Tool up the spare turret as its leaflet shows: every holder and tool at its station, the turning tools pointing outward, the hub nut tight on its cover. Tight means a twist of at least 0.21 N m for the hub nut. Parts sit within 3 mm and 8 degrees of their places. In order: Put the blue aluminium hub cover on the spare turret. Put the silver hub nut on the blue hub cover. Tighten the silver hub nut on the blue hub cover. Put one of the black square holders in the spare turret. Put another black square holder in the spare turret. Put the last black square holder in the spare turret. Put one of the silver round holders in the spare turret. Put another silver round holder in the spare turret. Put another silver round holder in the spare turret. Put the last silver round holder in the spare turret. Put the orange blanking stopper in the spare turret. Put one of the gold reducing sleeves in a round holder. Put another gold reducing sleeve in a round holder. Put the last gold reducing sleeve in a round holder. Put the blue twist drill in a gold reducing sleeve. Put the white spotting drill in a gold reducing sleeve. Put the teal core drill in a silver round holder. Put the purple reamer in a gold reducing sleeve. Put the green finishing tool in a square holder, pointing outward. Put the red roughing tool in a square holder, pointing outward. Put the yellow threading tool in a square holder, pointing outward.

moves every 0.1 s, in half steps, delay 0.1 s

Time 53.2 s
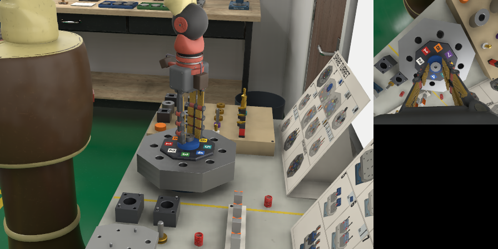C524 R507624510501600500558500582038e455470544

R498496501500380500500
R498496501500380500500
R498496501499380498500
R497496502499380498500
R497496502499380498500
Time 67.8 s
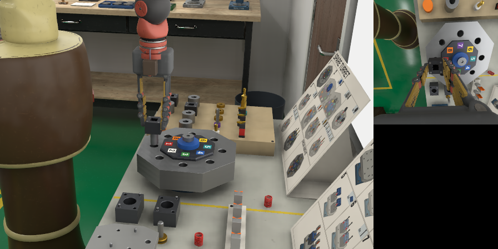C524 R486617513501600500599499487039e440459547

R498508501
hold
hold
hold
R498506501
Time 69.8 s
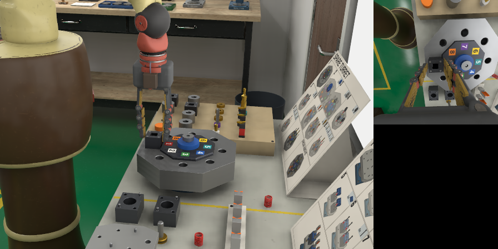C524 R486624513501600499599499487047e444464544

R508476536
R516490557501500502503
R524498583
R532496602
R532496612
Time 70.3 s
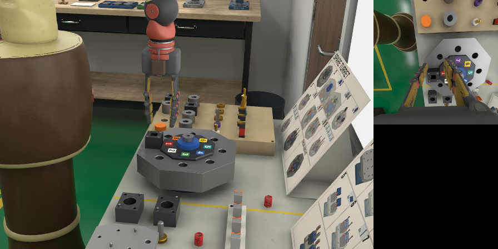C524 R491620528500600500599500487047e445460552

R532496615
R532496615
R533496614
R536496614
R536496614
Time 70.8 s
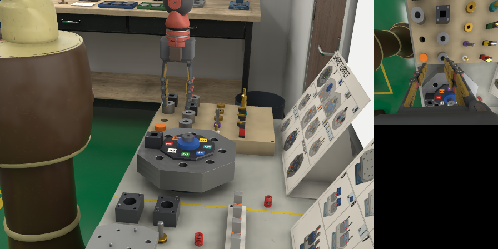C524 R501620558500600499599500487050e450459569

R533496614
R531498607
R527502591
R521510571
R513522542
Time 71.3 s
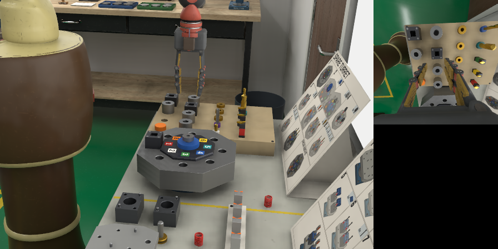C524 R509620585500600499599500487050e455461585

R505532518
R501532504
R500524500
R497510500
hold
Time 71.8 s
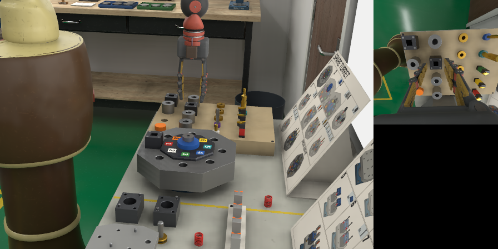C524 R511628590500600500599500487050e460467588

hold
hold
R499498498
hold
R499498498
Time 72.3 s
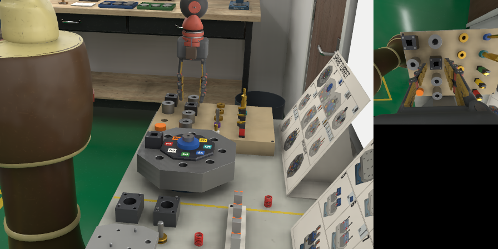C524 R511628590500600500599500487050e460467588

R499498498
R498498497
hold
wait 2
R500504500499502498500
R500512500
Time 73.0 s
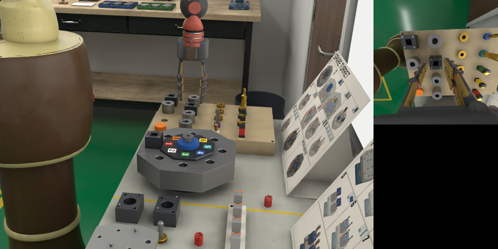C524 R511628589500600500599500487050e461467588

R498520501500500500500
R498524501
R497522500
R497516500500500500479
R497508500
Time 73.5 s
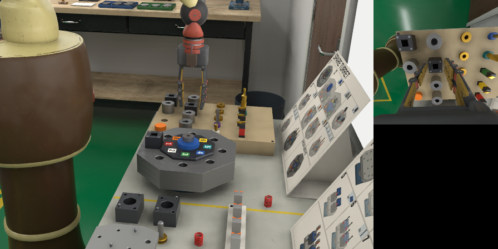C524 R511635590501600500599499486050e464472588

hold
hold
hold
R499498498
R499498498
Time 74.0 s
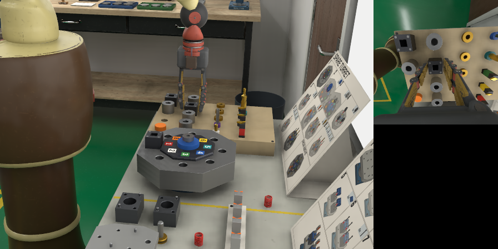C524 R511636590501600500599499486043e465472588

hold
hold
R499482498
R499462498
R499432498
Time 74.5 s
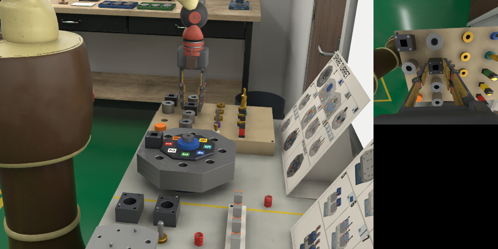C524 R511635590500600500599500486039e464472588

R497412500
R498402494499498498500
R497400485500492500500
R497414461500482500500
R497434433500472500500
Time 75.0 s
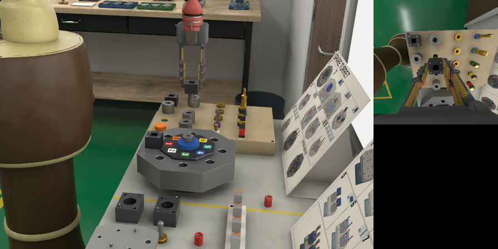C524 R511612587501600500600499491039e449455585

R494462404500460503500
R495480384498450501500
R491492372500444500500
R490496370499442498500
R489494369497442500500
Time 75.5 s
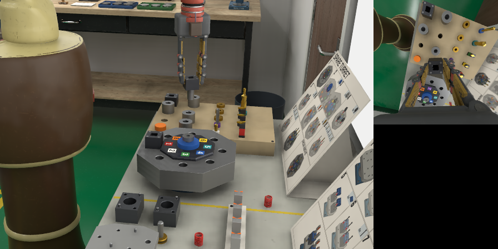C524 R509605563501600501596499527039e446453574

R490494370497442500500
R491494372497442500500
R491496372497442500500
R491494369497440500500
R490494370497440500500
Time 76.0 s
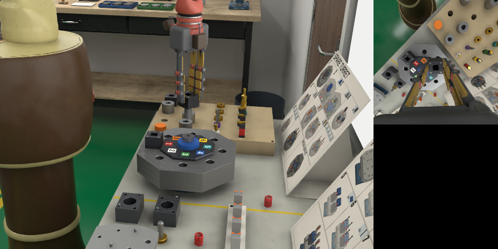C524 R507606528501600501568498573039e446456557

R490494375496442498500
R491494379496446498500
R492502398497454500500
R494514421497464500500
R497526451497478500500
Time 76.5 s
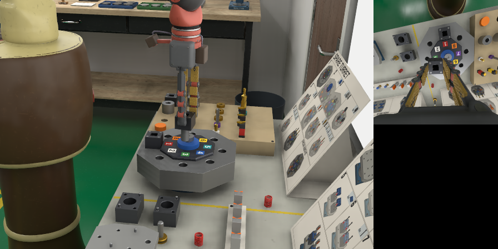C524 R505606495501600501525498597039e446462541

R498532477497488500500
R498530494
R498522501
R498508501
hold
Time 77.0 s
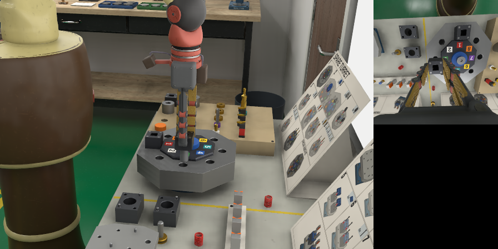C524 R505615488501600500514500599039e449469535

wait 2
R497494502
hold
R495492503
R496492505
hold
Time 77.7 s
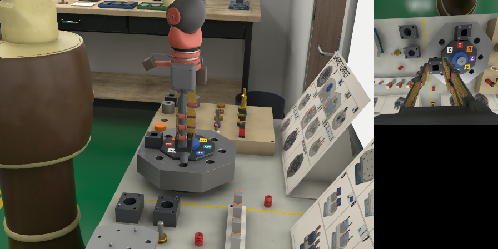C524 R504616489501600500514500599039e449469535

hold
hold
R497496500
R496502498
R494508499
R496510501
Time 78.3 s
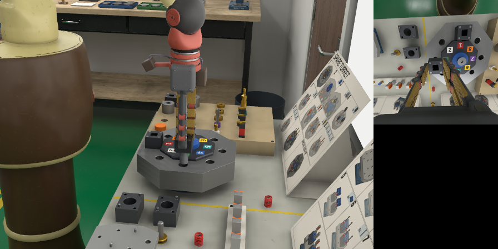C524 R504617488501600500514500599039e449470535

R497506502
R498500504
hold
R498494501
hold
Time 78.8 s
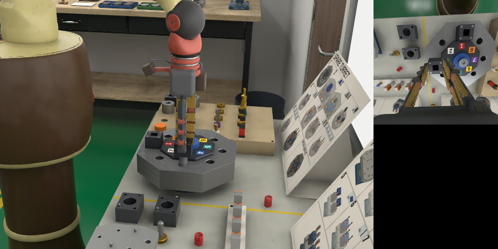C524 R504619488501600500514500599039e450471534

hold
hold
R497504502
R497516502
R498524501
R498524501
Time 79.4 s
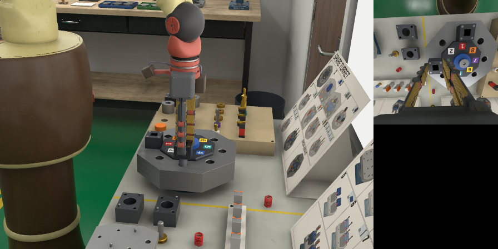C524 R504621488501600500514500599039e451473533

R498518501
R497512502499500498510
R498504501499500498508
hold
hold
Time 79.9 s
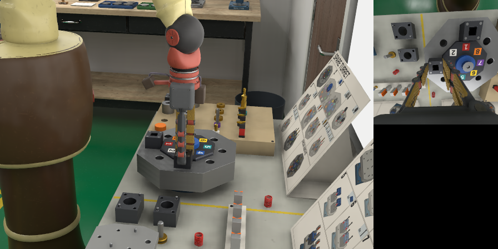C524 R504626488501600500514500599040e453476532

R497498502
hold
R495494503
R497482502
R497470502
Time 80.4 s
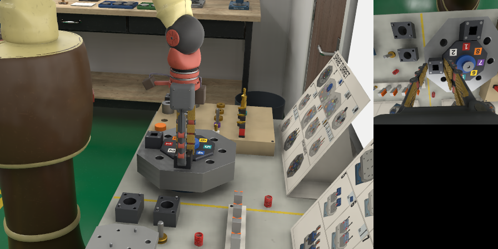C524 R504627488501600500514500599047e453476532

R497462507
R495462518
R494474543
R492488569501498502503
R490496600
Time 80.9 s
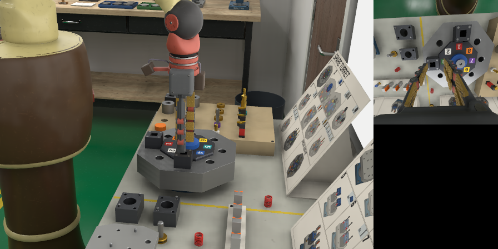C524 R504619493501600500514500599047e450470536

R489498620500500500500
R485498632
R485496635
R485496635
R485496635
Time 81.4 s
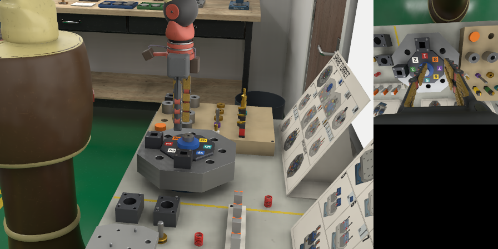C524 R502619524501600499513501599050e450463553

R486498637
R486498637
R486498637
R486496637
R486496637
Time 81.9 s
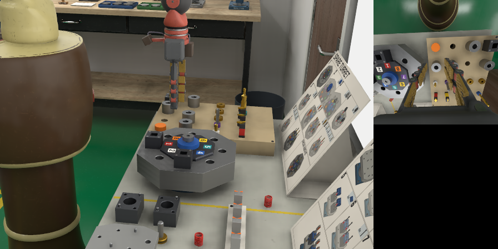C524 R499619560501600499513501599050e449458572

R486498637
R486498634
R486498627
R488504608
R493512583
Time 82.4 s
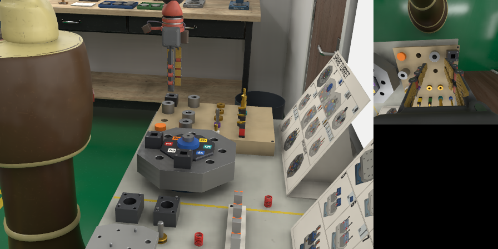C524 R495619596501600499513501599050e447457592

R496524549
R497534524
R500532507
R500524500
R498512497
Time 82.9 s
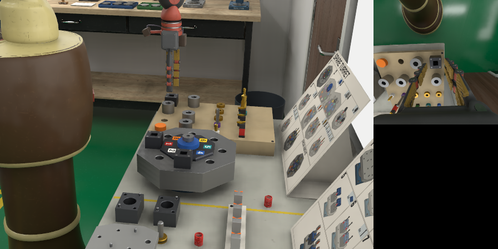C524 R494626609501600500513500599050e451462600

hold
R499496498
hold
hold
hold
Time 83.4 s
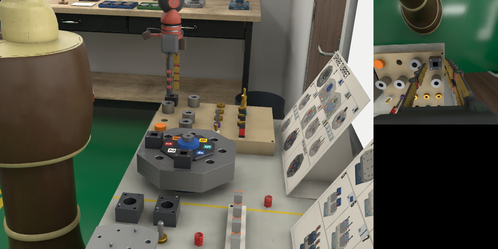C524 R494628609501600500513500599050e452463600

R500498497
R501498494
hold
hold
hold
R499504498
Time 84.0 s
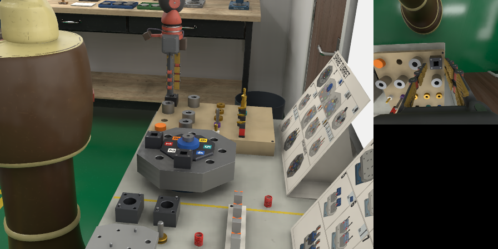C524 R495628609501600500513500599050e453463599

R499512498
R499522498
R500526497
R498524497
R498516497500502500479
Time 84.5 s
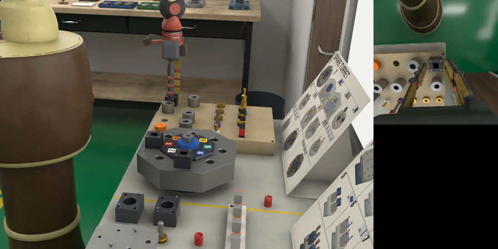C524 R495634609501600500513500599050e456467600

R496508498
hold
R499498498
hold
hold
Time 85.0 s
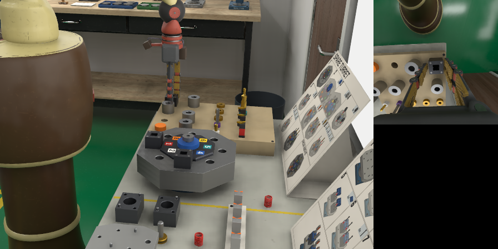C524 R495636609501600500514500599045e458469601

hold
hold
hold
R498482497
R498462497
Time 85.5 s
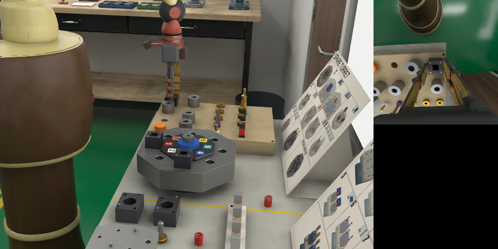C524 R495636609501600500514500599039e458469601

R498438497
R498420497
R501416492500504500500
R505424482500512500500
R514448461500530500500
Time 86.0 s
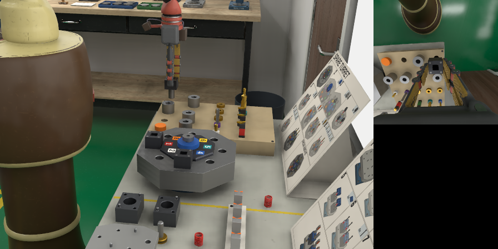C524 R495619608501600500516500599039e448458598

R523472435500550500500
R535488407500572500500
R540492386500588500500
R542494375500596500500
R543494372498600501500
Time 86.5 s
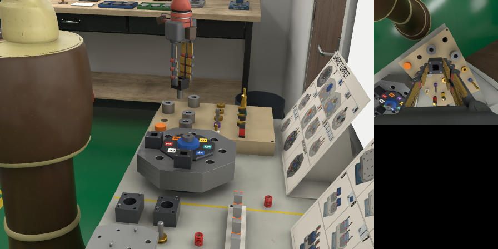C524 R504614583501600501576499565039e448456583

R543494372497602500500
R544494371497602500500
R544494371497600500500
R544494374497600500500
R543494377497600500500
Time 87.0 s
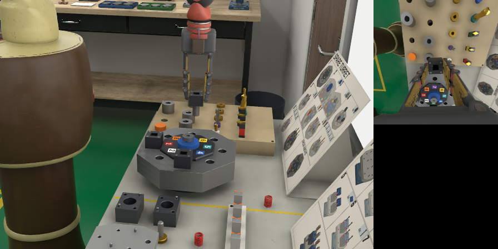C524 R515614552500600501599500486039e453460569

R541494384497594500500
R535494400496580498500
R526494423496562498500
R517496454499540498500
R508500480499520498500
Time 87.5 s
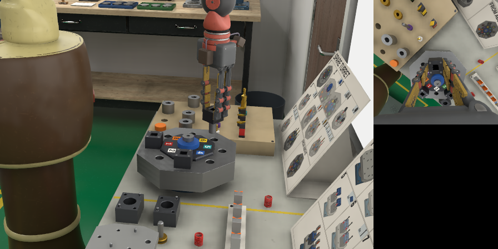C524 R524614525500600501565500424039e459467555

R501504494
R498504501497502500500
hold
hold
hold
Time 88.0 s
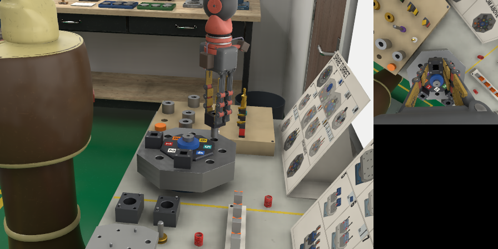C524 R525616523501600499560499420039e460469553

hold
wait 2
R495492503
hold
hold
R497494502
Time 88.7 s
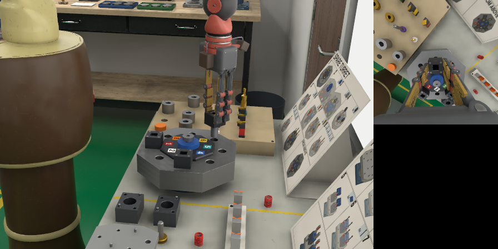C524 R525616523501600499560499420039e460468553

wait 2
R498498501
R498502501
R498506501
R498508501
R498506501
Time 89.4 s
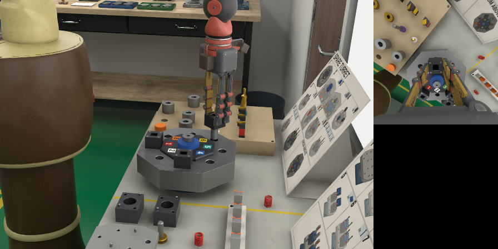C524 R525617524501600500560499420039e461469553

R497502500
R498498501502500499500
hold
hold
R498504501
